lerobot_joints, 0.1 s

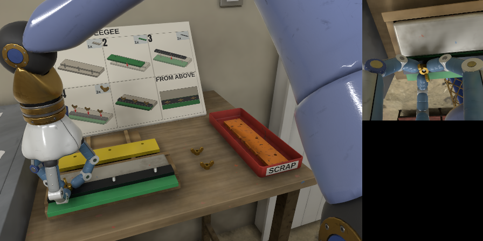R joints 29 50 66 108 -54 60 -157, 480 137 51, 0 0 -100, -79 -61 0, 14, tips 0 -14 133, 14 8 133, -14 8 133. Torso joints 530. Base. Camera 57 170 381, 74 -49 -46, -57 -82 -2
{"j1.pos": 29.3, "j2.pos": 50.0, "j3.pos": 66.0, "j4.pos": 108.4, "j5.pos": -53.8, "j6.pos": 59.9, "j7.pos": -157.4, "grip.pos": 10, "thumb_x.pos": 0.0, "thumb_y.pos": -13.6, "thumb_z.pos": 133.1, "index_x.pos": 13.7, "index_y.pos": 7.9, "index_z.pos": 133.1, "middle_x.pos": -13.6, "middle_y.pos": 7.7, "middle_z.pos": 133.3, "t1.pos": 530.1, "forward.pos": 0.0, "left.pos": 0.0, "turn_left.pos": 0.0}

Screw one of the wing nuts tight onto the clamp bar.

{"j1.pos": 29.3, "j2.pos": 49.9, "j3.pos": 65.8, "j4.pos": 108.4, "j5.pos": -53.6, "j6.pos": 59.7, "j7.pos": -156.4, "grip.pos": 8, "thumb_x.pos": 0.0, "thumb_y.pos": -13.8, "thumb_z.pos": 132.9, "index_x.pos": 11.7, "index_y.pos": 6.9, "index_z.pos": 132.1, "middle_x.pos": -11.5, "middle_y.pos": 6.6, "middle_z.pos": 131.8, "t1.pos": 530.1, "forward.pos": 0.0, "left.pos": -0.1, "turn_left.pos": 0.0}
